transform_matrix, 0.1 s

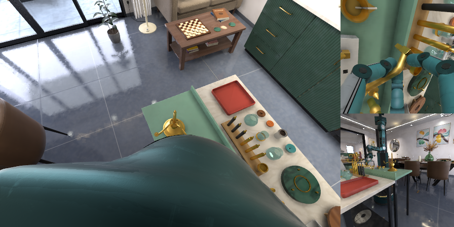R 301 -259 889, 45 -40 -80, 26 -80 54, 13, tips 0 -10 155, 22 13 152, -7 4 153. Base. Camera 91 18 1700, 44 13 -89, 28 -96 0
matrix: 0.855 0.264 0.446 0.301 0.454 -0.797 -0.398 -0.259 0.251 0.542 -0.802 0.889; gripper: 0.013; thumb: 0.000 -0.010 0.155; index: 0.022 0.013 0.152; middle: -0.007 0.004 0.153
base: 0.000 0.000 0.000

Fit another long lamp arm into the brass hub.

matrix: 0.824 0.315 0.472 0.308 0.508 -0.779 -0.368 -0.256 0.251 0.543 -0.802 0.889; gripper: 0.000; thumb: 0.000 -0.007 0.153; index: 0.020 0.012 0.152; middle: -0.005 0.003 0.151
